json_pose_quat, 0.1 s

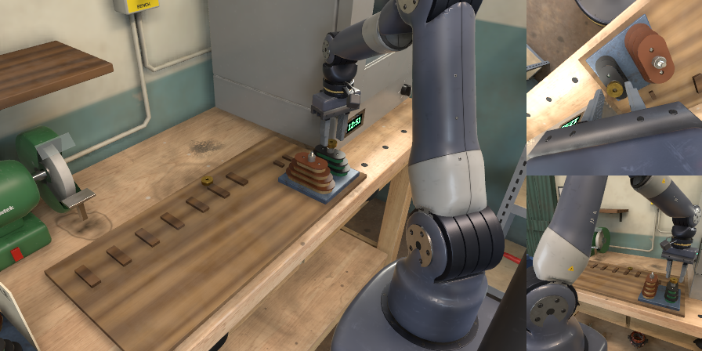R 435 -251 996, 0 0 -100, 30 95 0, 40. Base. Camera -35 562 1536, 53 -62 -58, -76 -65 0
{"arm": {"position": [0.435, -0.251, 0.996], "rotation": [0.000, -0.150, -0.989, -0.002], "gripper": 0.040}, "base": [0.000, 0.000, 0.000]}

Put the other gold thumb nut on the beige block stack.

{"arm": {"position": [0.441, -0.244, 1.012], "rotation": [0.001, -0.115, -0.993, -0.002]}}
